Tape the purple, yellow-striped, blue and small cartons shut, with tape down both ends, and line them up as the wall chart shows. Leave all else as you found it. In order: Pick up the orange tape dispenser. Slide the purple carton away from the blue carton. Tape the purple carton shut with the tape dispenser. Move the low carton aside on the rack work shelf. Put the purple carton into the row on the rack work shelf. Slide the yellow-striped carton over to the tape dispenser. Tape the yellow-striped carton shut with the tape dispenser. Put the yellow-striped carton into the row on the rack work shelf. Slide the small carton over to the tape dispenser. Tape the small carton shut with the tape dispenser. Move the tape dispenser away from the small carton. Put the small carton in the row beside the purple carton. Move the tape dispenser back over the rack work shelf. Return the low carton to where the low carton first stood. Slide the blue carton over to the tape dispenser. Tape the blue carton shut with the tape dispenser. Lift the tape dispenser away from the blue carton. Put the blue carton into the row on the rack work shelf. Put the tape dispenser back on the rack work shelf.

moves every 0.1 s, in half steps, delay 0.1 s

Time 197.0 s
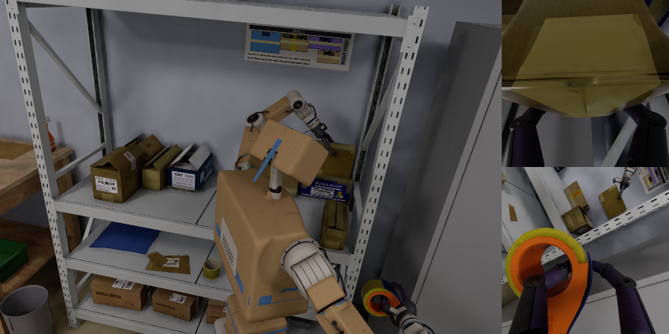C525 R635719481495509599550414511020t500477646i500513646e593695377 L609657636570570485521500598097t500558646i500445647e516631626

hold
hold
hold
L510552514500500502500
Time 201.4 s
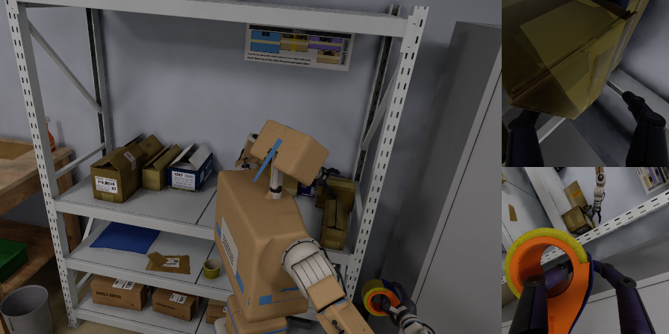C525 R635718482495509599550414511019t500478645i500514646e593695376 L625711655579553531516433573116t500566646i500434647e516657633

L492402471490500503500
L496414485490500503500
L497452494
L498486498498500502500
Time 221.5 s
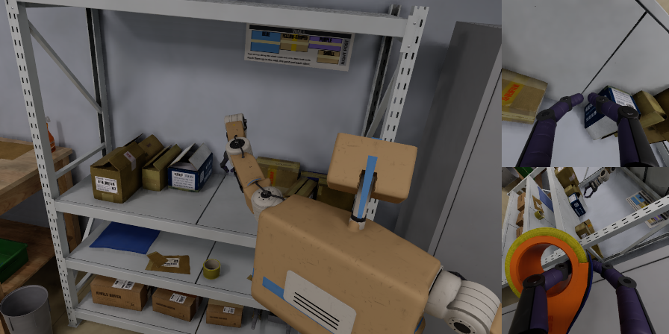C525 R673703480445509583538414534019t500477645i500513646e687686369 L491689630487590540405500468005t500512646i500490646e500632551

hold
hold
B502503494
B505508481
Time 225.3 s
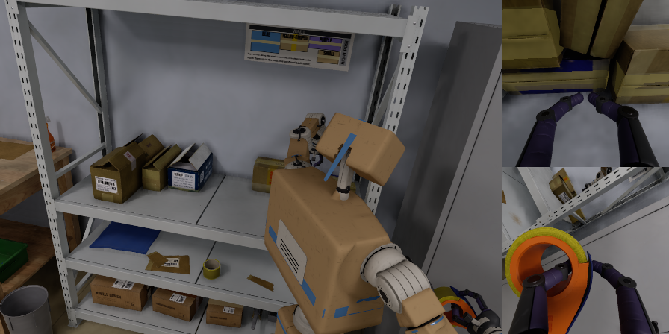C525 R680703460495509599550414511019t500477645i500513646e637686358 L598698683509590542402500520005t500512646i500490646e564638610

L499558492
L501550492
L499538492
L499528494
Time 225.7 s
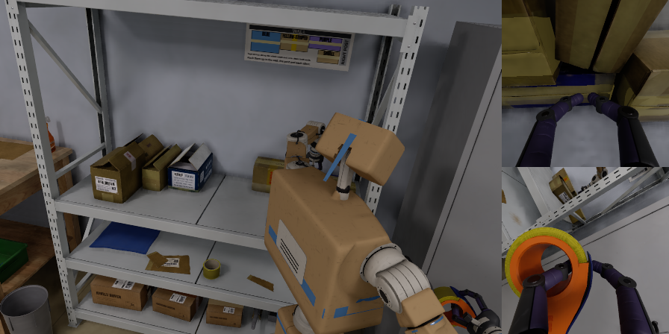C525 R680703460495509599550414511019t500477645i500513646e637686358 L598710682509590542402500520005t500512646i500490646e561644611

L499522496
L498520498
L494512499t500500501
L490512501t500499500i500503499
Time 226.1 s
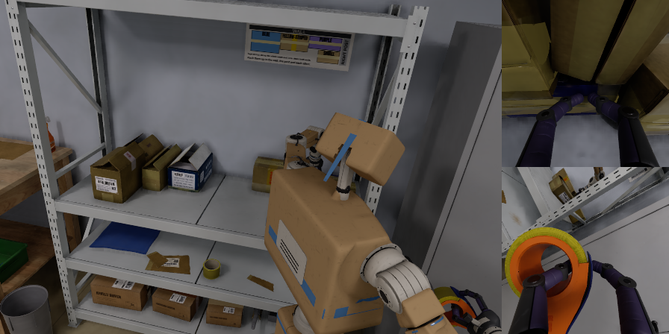C525 R680703460495509599550414511019t500477645i500513646e637686358 L599715682509590542402500520005t500512645i500490646e560646611

L488512502t500495499i500509497
L486508502t500492497i500515494
L490490501
L494470499t500497499i500508497
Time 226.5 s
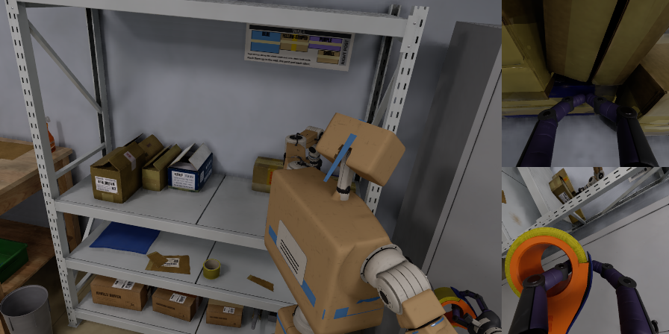C525 R680703460495509599550414511019t500477645i500513646e637686358 L597715682509590542402500520000t500507643i500494644e559646611

L498446498t500505502i500494502
L501434492
L503438492i500495502
L503450494
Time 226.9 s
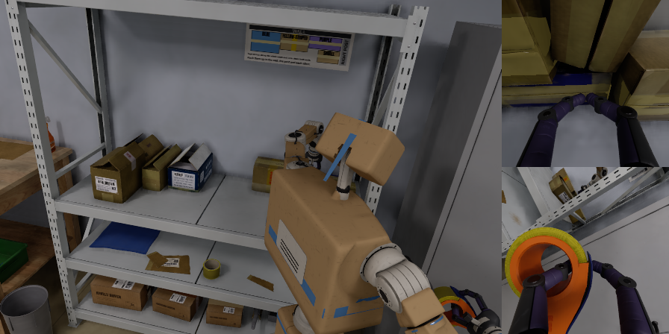C525 R680703460495509599550414511019t500477645i500513646e637686358 L597706682509590542402501521002t500510645i500492645e559643611

L501464496
L498478498
L498488498
hold
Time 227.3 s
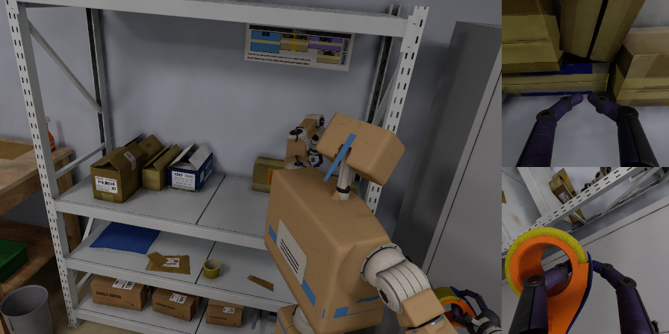C525 R680703460495509599550414511019t500477645i500513646e637686358 L598699682509590542402500521006t500512646i500489647e561639611

hold
L501524496
L503554496
L503560496
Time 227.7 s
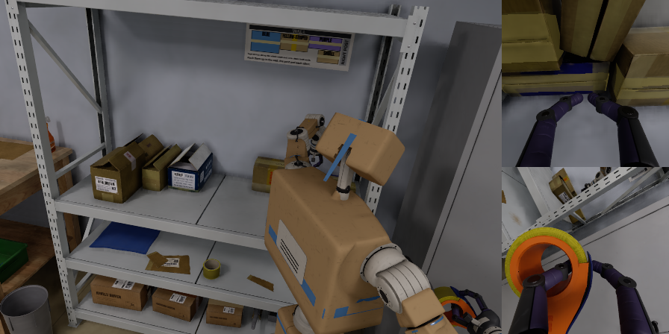C525 R680703460495509599550414511019t500477645i500513646e637686358 L598700682509590542402500520006t500512646i500489647e561640611

L501550496
L499538496500500498500
L499528496
L499522496
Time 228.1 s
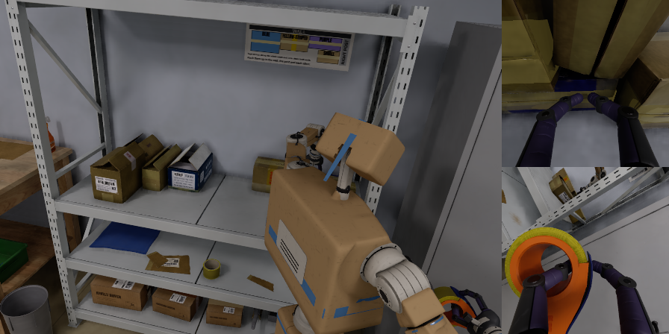C525 R680703460495509599550414511019t500477645i500513646e637686358 L598713682509590542402500520006t500512646i500489647e560646611

L499520496
L499518496
L496518497
L494518501t500499501i500499501
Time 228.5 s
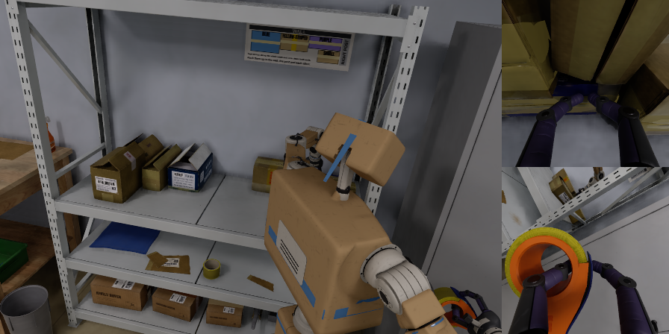C525 R680703460495509599550414510019t500477645i500513646e637686358 L599715682509590543402501520006t500512645i500490646e560647611

L490518501
L488518502i500499501
L486518502t500500502
hold
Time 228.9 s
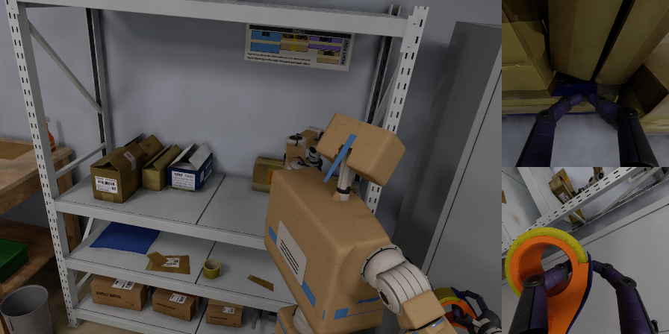C525 R681703460495509599550414510019t500477645i500513646e637686358 L598715682510590543402501520006t500510645i500488646e559647611

Lt500502502
Lt500503502
Lt500504502i500502501
Li500503501
L490514503t500505502
L490510503t500505502i500503500
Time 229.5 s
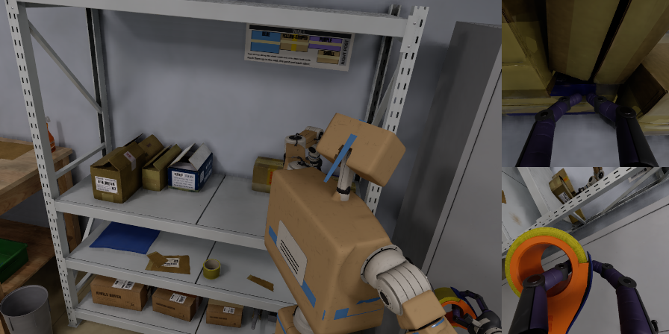C525 R681703460495509599550414510019t500477645i500513646e637686358 L598714682510590543402501520005t500509646i500487647e559647611

L488506502t500505502i500503500
L488504502t500506502i500503500
L488504502i500503500
L488502502t500506502i500503500
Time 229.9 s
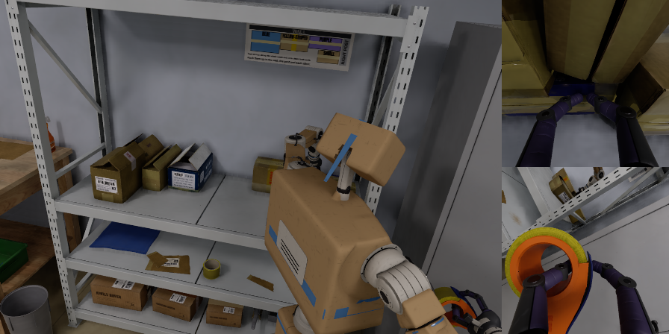C525 R681703460495509599550414511019t500477645i500513646e637686358 L597714682510590542402501521004t500510646i500489647e559647611

Lt500506502i500502500
hold
Lt500506502
Li500499500
L494500497t500511502i500495500
L495486495t500525501i500480500
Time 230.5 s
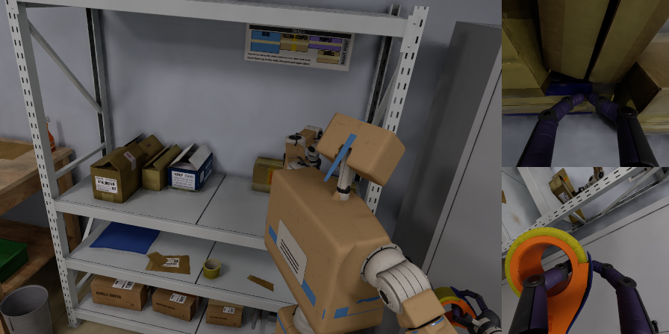C525 R680703460495509599550414511019t500477645i500513646e637686358 L596714682509590542402501520006t500512646i500490647e558646611

L495466493t500535499i500469500
L498448486t500539496i500463500
L495442479t500532498i500461499
L493448479t500524500i500467499
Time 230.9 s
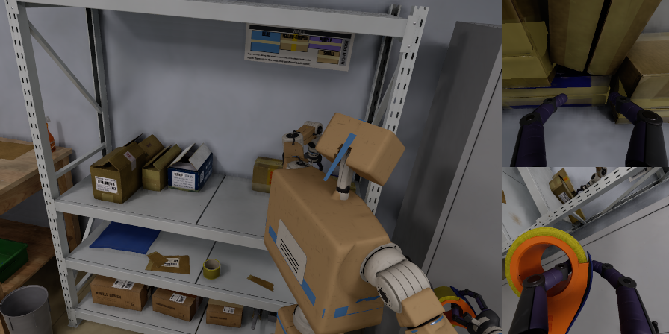C525 R680703460495509599550414511019t500477645i500513646e637686358 L596707681509590542402501520077t500552645i500458648e557644611

L495456481
L496470487
L497480492
hold
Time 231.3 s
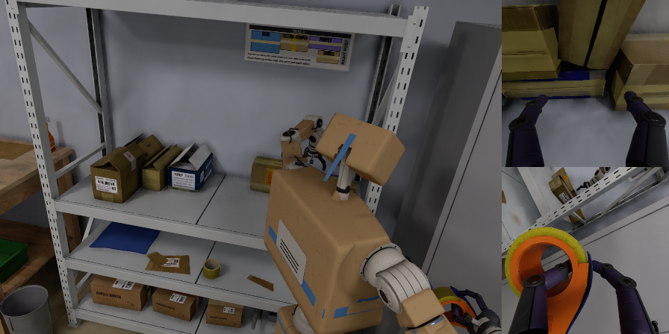C525 R680703460495509599550414511019t500477645i500513646e637686358 L595699678509590542402501520122t500570646i500432647e554642611

hold
hold
hold
L499474496t500504500i500496500e506480497
L499450496e513456496
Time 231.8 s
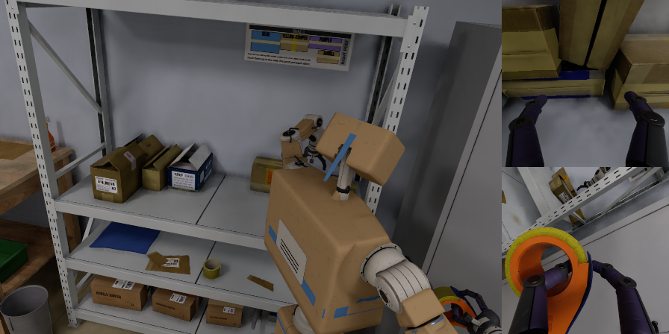C525 R680703460495509599550414511019t500477645i500513646e637686358 L595699678509590542402501520122t500570646i500431647e554641611

L499438496e511446491
L494454497i500499500e511462493
L496478497e510482497
Le508494499
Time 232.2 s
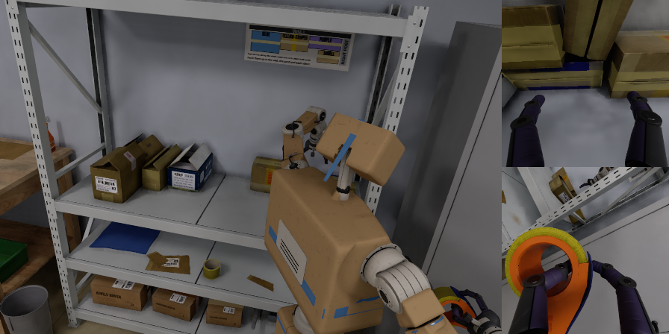C525 R680703460495509599550414511019t500477645i500513646e637686358 L595689678510590542402501520126t500574646i500427647e555633610

hold
hold
hold
B495498505
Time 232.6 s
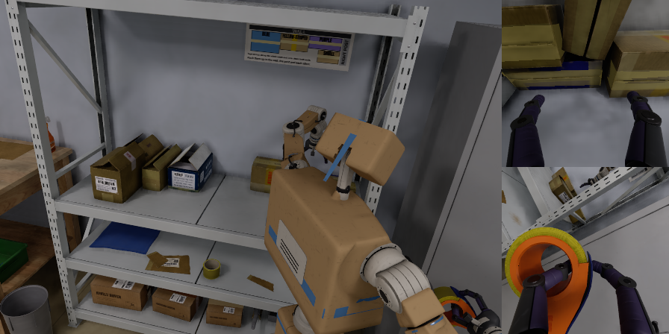C525 R680703460495509599550414511019t500477645i500513646e637686358 L595689678509590542402501520126t500574646i500427646e555632610

B484493516
B471486529
B460480541
B452476549
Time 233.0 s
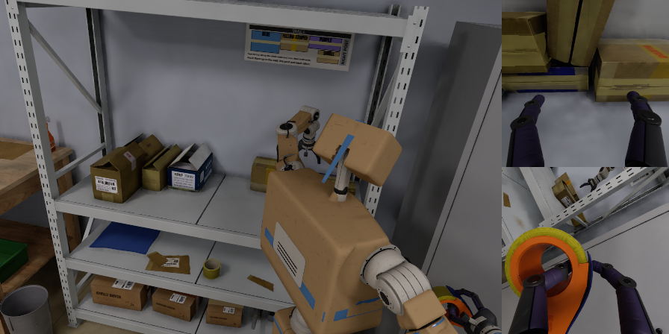C525 R676703461490509599549414513019t500477645i500513646e636686356 L581690675507591542401500516126t500574646i500427646e543632604

B450476551
B450476551
B456479545
B466484535
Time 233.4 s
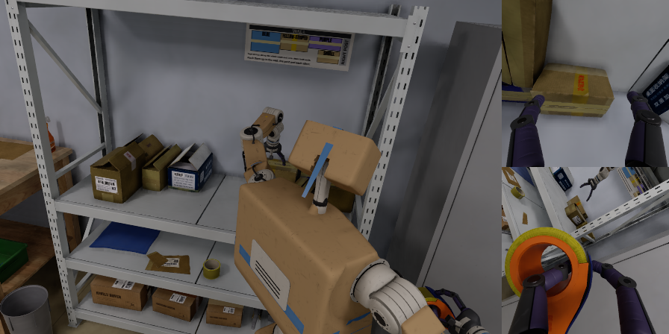C525 R659703459476509597547414520019t500477645i500513646e636686350 L533689656501590543400501501126t500574646i500427646e508632582

B479490521
hold
hold
hold
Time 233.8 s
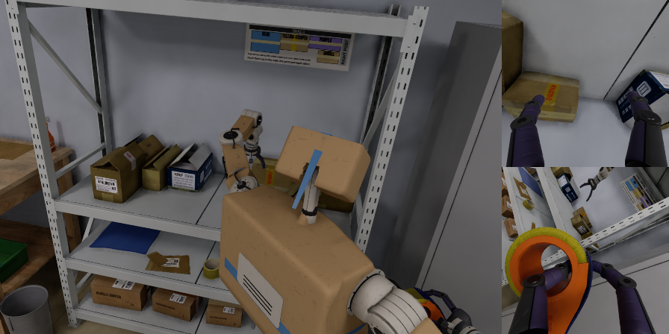C525 R652703457469509595545414523019t500477645i500513646e637686348 L513689645498590543400501494126t500574646i500427646e493632570

hold
hold
hold
hold
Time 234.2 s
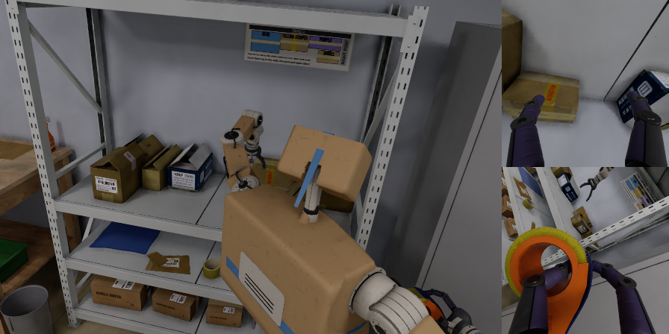C525 R652703458469509595545414523019t500477645i500513646e637686348 L513689646498590543400500494126t500574646i500427646e492632570

hold
hold
hold
L545504508515514506500
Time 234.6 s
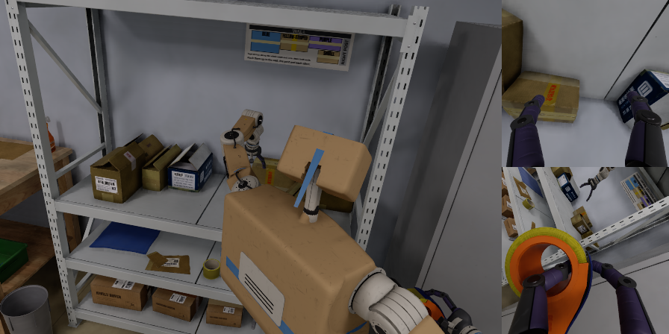C525 R652703458469509595545414523019t500477645i500513646e637686348 L513689646498590543400500494126t500574646i500427646e493632570

L592512519529528512500
L616518510529534508500
L622518496526534502500
L616520480523534497500
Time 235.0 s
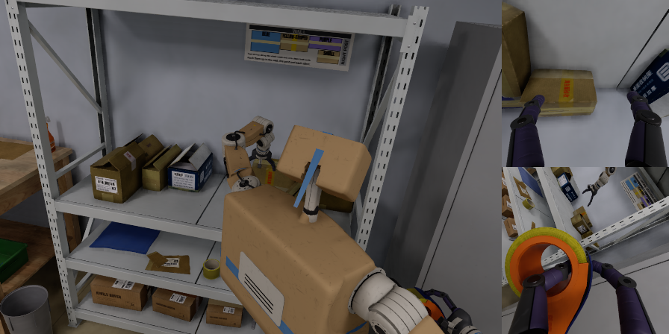C525 R653703458469509595545414523019t500477645i500513646e637686348 L529692649500583556401494510126t500574646i500427646e494635571

L610524467519532495500
L601526453514530490500
L590524448508526489500
L574522448505524491500e504506501
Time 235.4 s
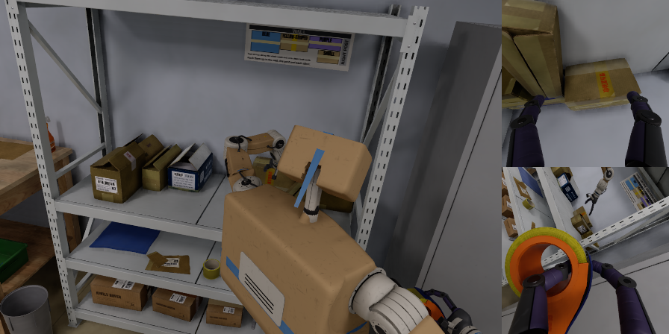C525 R652703458469509595545414523019t500477645i500513646e637686348 L553697643516574565405494531126t500574646i500427646e495639571

L561520450503520490500e504502501
L548514456501516490500
L535510466501512492500
L521508477501508496500
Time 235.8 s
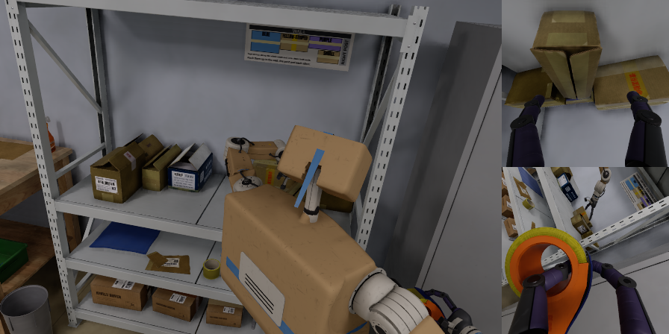C525 R652703458469509595545414523019t500477645i500513646e637686348 L568702634530571564410498544126t500574646i500427646e496640572

L514504486500506498500
L507498491
hold
hold
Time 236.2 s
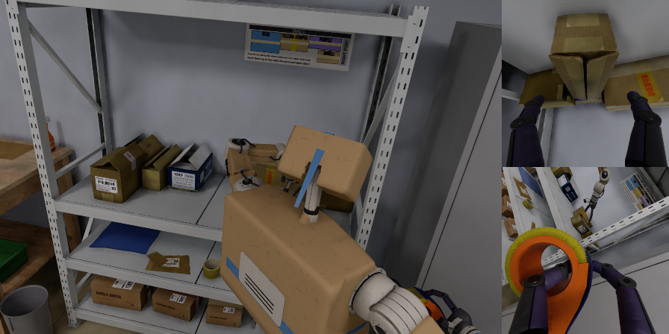C525 R652703458469509595545414523019t500477645i500513646e637686348 L572704631534570563412500548126t500574646i500427646e496640572

hold
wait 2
L496498499
hold
hold
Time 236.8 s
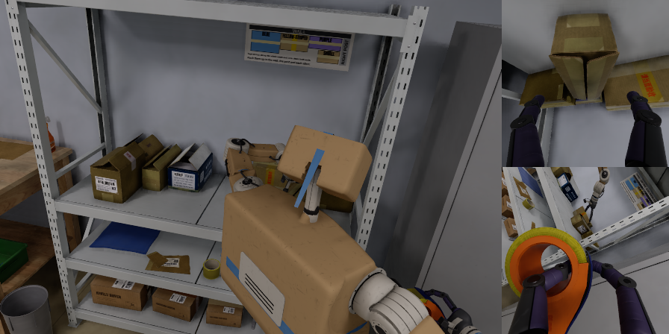C525 R652703458469509595545414523019t500477645i500513646e637686348 L571704631534570563412500548126t500574646i500427646e496640572

L498496500
hold
L500502500
L505530505498498500500
L509558511
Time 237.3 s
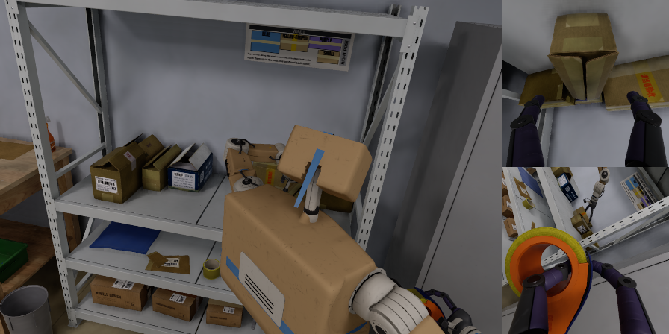C525 R652703458469509595545414523019t500477645i500513646e637686348 L571704631534570563412500548126t500574646i500427646e496641572

L509562511
L505548507
L503542505
L503538505
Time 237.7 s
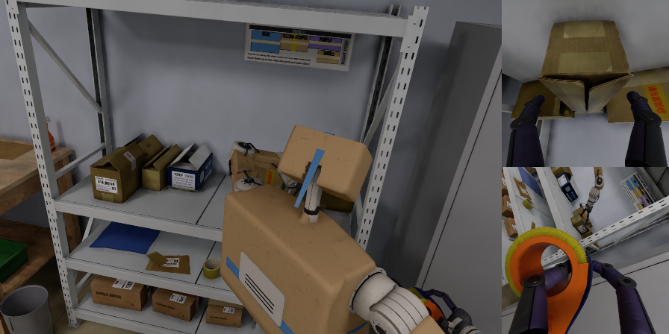C525 R653703458469509595545414523019t500477645i500513646e637686348 L573716634533571562412500547126t500574646i500427646e501644573

L502522502
L498506500
hold
hold
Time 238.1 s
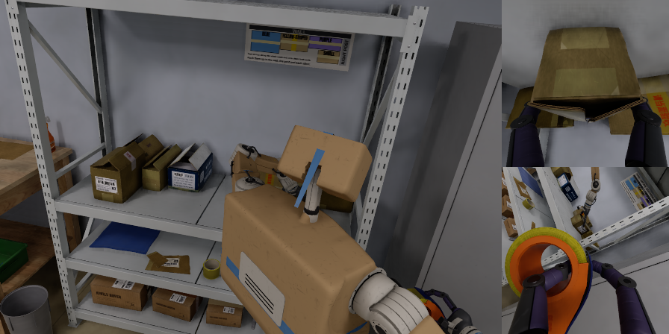C525 R652703458469509595545414523019t500477645i500513646e637686348 L574722635533571562412500547126t500574646i500427646e503647573

Lt500495500i500505500
hold
Lt500495500i500505500
Lt500496500i500505500
Li500505500
Lt500497500i500505500
Lt500497500i500504500
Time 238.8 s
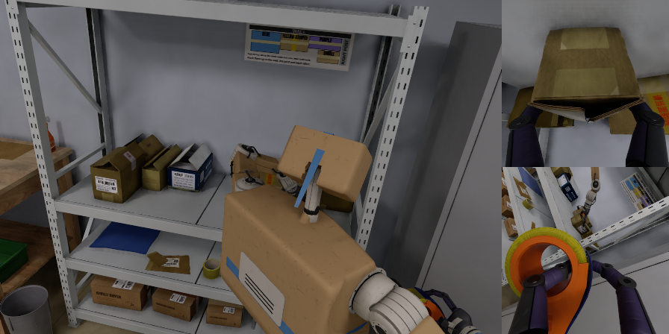C525 R652703458469509595545414523019t500477645i500513646e637686348 L574722635533571562412500547113t500566646i500436647e503647573

Lt500497500i500504500
Lt500497500i500504500
Lt500497500i500504500
Lt500497500i500505500
Lt500497500i500505500
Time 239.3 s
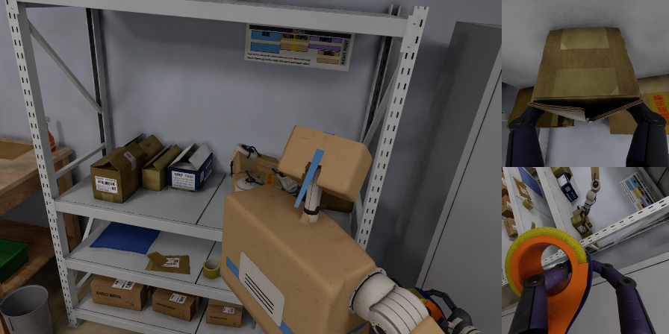C525 R652703458469509595545414523019t500477645i500513646e637686348 L574722635533571562412500547102t500561646i500442647e503647573

Lt500498500
Lt500491501i500514501
Lt500484502i500525501
Lt500482502i500528500
L496496499t500480501i500529499
L494496501502504500500
L492496503502506500500
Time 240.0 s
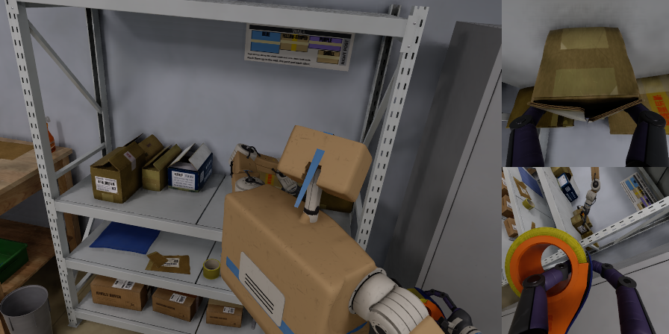C525 R652703458469509595545414523019t500477645i500513646e637686348 L573722635534571562412500547097t500558647i500444647e503647573

L492496503500508500500
L491496505500508500500
L493496507500508500500
L495496507
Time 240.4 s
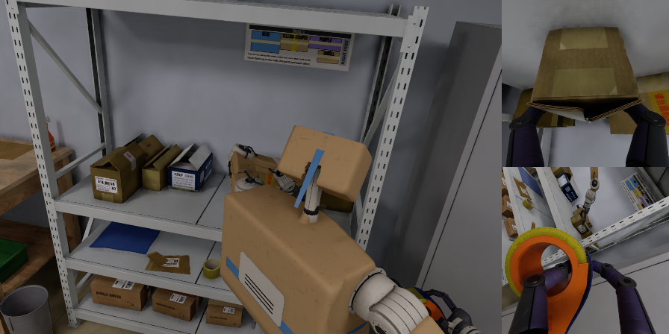C525 R652703458469509595545414523019t500477645i500513646e637686348 L572722636537571561414500552097t500558647i500444647e500647572

hold
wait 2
Lt500491501i500515501
Lt500501500i500500501
Lt500502500i500498500
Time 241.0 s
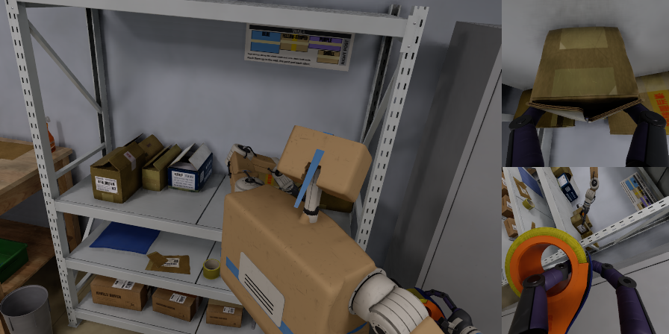C525 R652703458469509595545414523019t500477645i500513646e637686348 L571722636537571560415500553097t500558646i500444647e500647572

L500496502t500504500i500497500
Lt500510500i500491500
Lt500511500i500488500
Lt500507500i500492500
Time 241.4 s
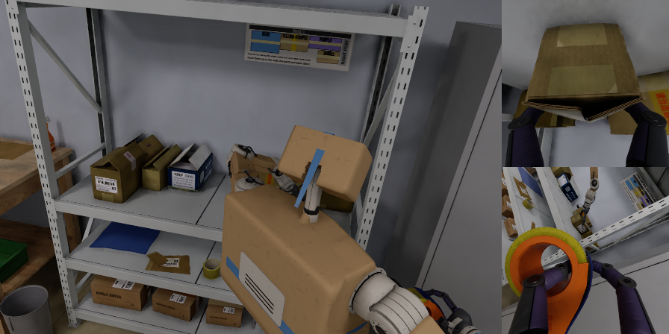C525 R653703458469509595545414523019t500477645i500513646e637686348 L572722637538571560415500553108t500563646i500438647e500647572

Li500498500
hold
hold
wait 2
L498484498
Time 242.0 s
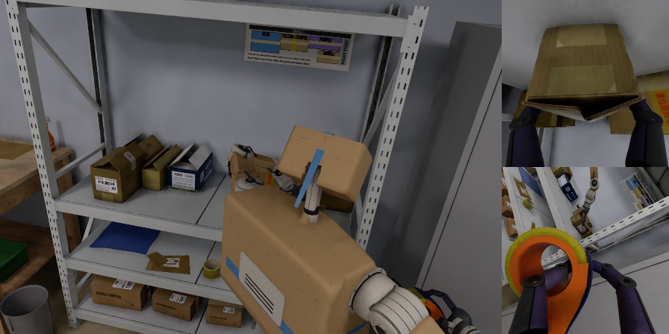C525 R652703458469509595545414523019t500477645i500513646e637686348 L571722637538571560415500553123t500570646i500431647e500647572

L498464498
L498444498
L498432498e494476499
L498420500e496468497
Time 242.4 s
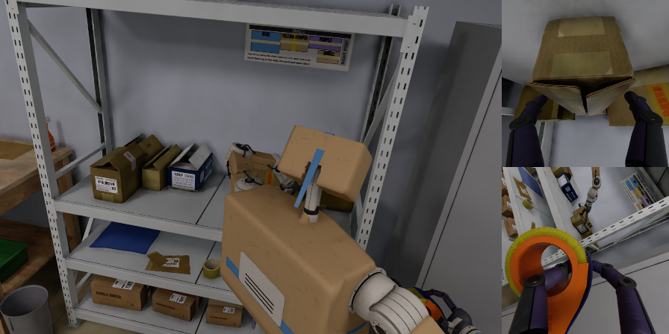C525 R652703458469509595545414523019t500477645i500513646e637686348 L571716636538570560415500553123t500570646i500431647e498645572

L500410500
L500422498
L498460498500500500500
hold
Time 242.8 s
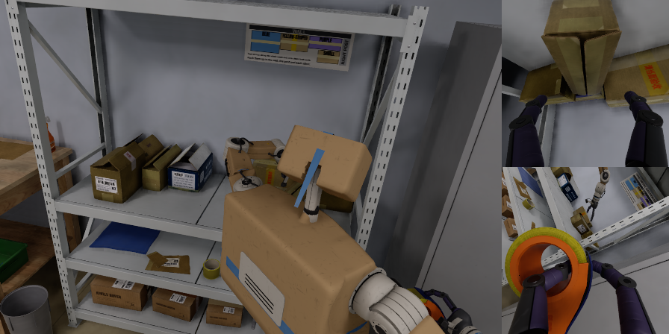C525 R652703458469509595545414523019t500477645i500513646e637686348 L571698637538570560415500553123t500570646i500431647e496639571

hold
hold
L515472464494486503500t500512495i500487495
L532444432485472504500t500524487i500475487
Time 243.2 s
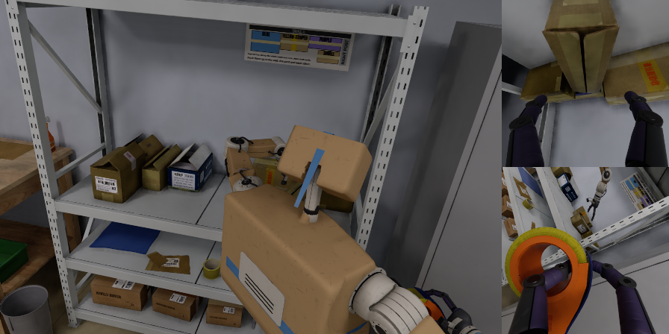C525 R652703458469509595545414523019t500477645i500513646e637686348 L571698636537571560415500552123t500570646i500431647e498638572

L539430419483466506500t500530480i500469482
L537430418483466508500e603428488
L537430418483466508500t500510491e609414473
L535432424485466508500e603410458
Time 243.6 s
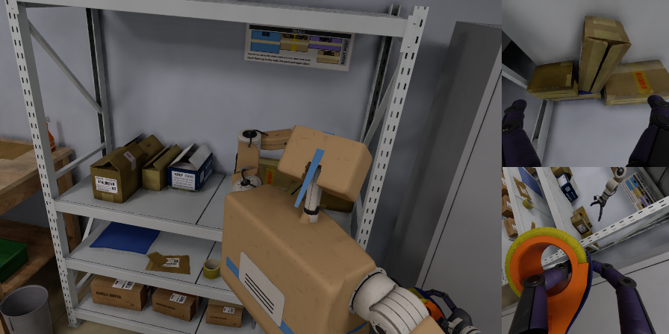C525 R653703458469509595545414523019t500477645i500513646e637686348 L579686622523578558406503534126t500600629i500402632e511628571

L519454452489478505500i500497498e571438465
L505480480495490503500
hold
hold
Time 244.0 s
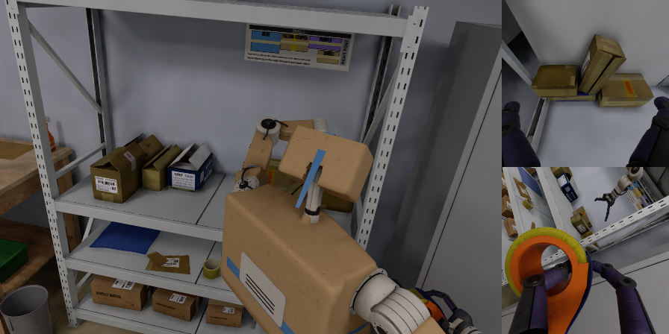C525 R653703457469509595545414523019t500477645i500513646e637686348 L583677612511582555402501518126t500602626i500398629e524616565

hold
hold
L498496498 B499501500
B497504500
